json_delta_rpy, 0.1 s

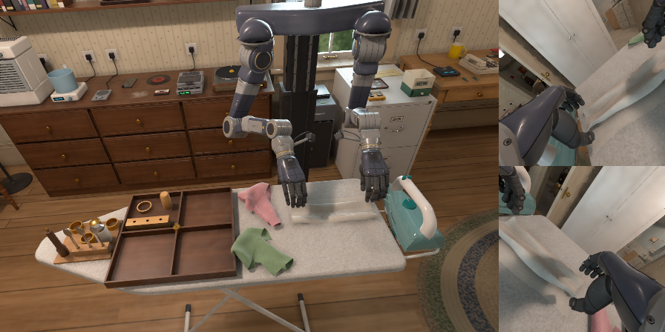R 497 -125 936, 28 4 -96, 95 14 28, 58, tips 15 11 124, 21 83 125, 4 83 125, -13 83 122, -28 86 110. L 501 104 936, 28 -4 -96, -95 14 -28, 57, tips 15 -11 124, 21 -83 126, 4 -83 125, -13 -84 122, -28 -87 110. Base. Camera 1173 -302 1649, -77 3 -64, 8 100 -5

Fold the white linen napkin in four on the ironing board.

{"right": {"position": {"x": -2.2, "y": 1.8, "z": 0.4}, "rotation": {"roll": -0.3, "pitch": 3.1, "yaw": 0.0}, "grip": 0.83, "middle": {"middle_x": 0.0, "middle_y": 1.0, "middle_z": 0.1}}, "left": {"position": {"x": -2.3, "y": -2.1, "z": 0.9}, "rotation": {"roll": 0.4, "pitch": 3.0, "yaw": 0.0}, "grip": 0.84, "ring": {"ring_x": 0.0, "ring_y": -0.9, "ring_z": 0.1}}}
